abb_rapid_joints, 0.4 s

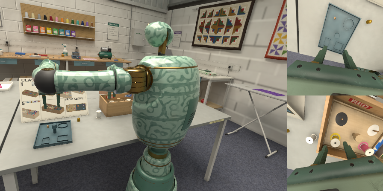R joints 73 25 -69 92 113 -125 102, 500 -114 947, 1 0 -100, 5 -100 0, 51. L joints 92 55 -87 89 -128 109 -25, 521 342 993, 0 0 -100, -41 -91 0, 52. Torso joints 340. Base. Camera -305 781 1368, 48 -82 -31, -84 -53 10
T_ROB_R: MoveAbsJ [73.1,25.3,-68.6,92.3,112.6,-125.4,102.2], vmax, fine, tool0;
T_ROB_R: g_MoveTo 50.7;
T_ROB_L: MoveAbsJ [92.3,54.8,-86.9,89.1,-127.5,108.7,-25.2], vmax, fine, tool0;
T_ROB_L: g_MoveTo 51.6;
Set_torso [339.9];
Set_base [0.0,0.0,0.0];

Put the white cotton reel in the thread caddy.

T_ROB_R: MoveAbsJ [75.1,20.7,-67.6,89.7,116.0,-130.2,91.7], vmax, fine, tool0;
T_ROB_R: g_MoveTo 54.7;
T_ROB_L: MoveAbsJ [92.1,54.8,-86.9,89.0,-127.5,108.5,-25.2], vmax, fine, tool0;
Set_torso [341.0];
